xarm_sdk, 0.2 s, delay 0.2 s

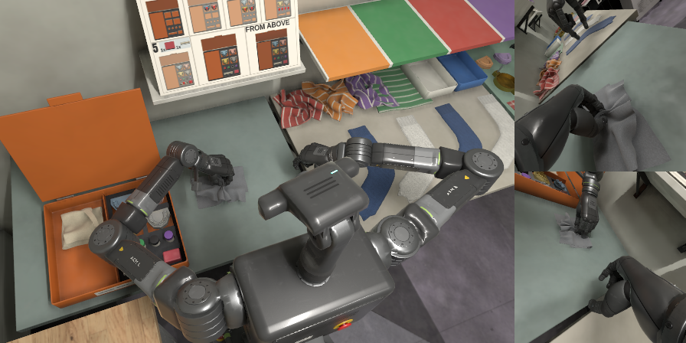R 374 -203 904, 5 5 -100, 77 64 7, 28, tips 15 17 125, 15 76 125, 6 43 74, -10 40 66, -21 40 59. L 463 52 819, 0 -2 -100, 7 100 -2, 0, tips 17 -41 122, 21 -57 125, 4 -56 124, -12 -53 122, -28 -55 110. Base. Camera -114 215 1901, 46 -23 -86, -34 -94 7
right.set_servo_cartesian([374.0, -202.8, 903.7, 176.0, 0.0, 129.7])
right.set_gripper_position(244)
right.move_thumb(15.3, 17.3, 124.8)
right.move_index(14.9, 76.4, 125.2)
right.move_middle(6.4, 43.5, 74.3)
right.move_ring(-10.2, 40.5, 65.9)
right.move_little(-21.2, 39.6, 59.4)
left.set_servo_cartesian([462.9, 52.1, 818.6, -178.6, 0.1, 175.8])
left.set_gripper_position(0)
left.move_thumb(16.5, -41.4, 122.3)
left.move_index(21.1, -57.0, 124.8)
left.move_middle(3.9, -55.8, 124.2)
left.move_ring(-12.4, -52.8, 121.8)
left.move_little(-27.8, -55.2, 109.5)
base.move(0.0, 0.0, 0.0)

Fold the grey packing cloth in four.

right.set_servo_cartesian([374.5, -202.7, 903.7, 176.0, 0.0, 129.7])
right.set_gripper_position(242)
right.move_thumb(15.4, 17.7, 124.4)
right.move_index(15.4, 75.7, 125.4)
right.move_middle(6.5, 43.5, 73.8)
right.move_ring(-10.2, 40.6, 65.2)
right.move_little(-20.9, 39.6, 59.3)
left.set_servo_cartesian([462.9, 52.5, 815.8, -178.8, 0.0, 175.8])
left.set_gripper_position(260)
left.move_thumb(15.2, -24.7, 124.6)
left.move_index(21.0, -69.0, 125.7)
left.move_middle(3.9, -67.1, 125.2)
left.move_ring(-12.4, -67.4, 121.8)
left.move_little(-27.9, -67.9, 109.6)
base.move(0.1, 0.0, 0.0)
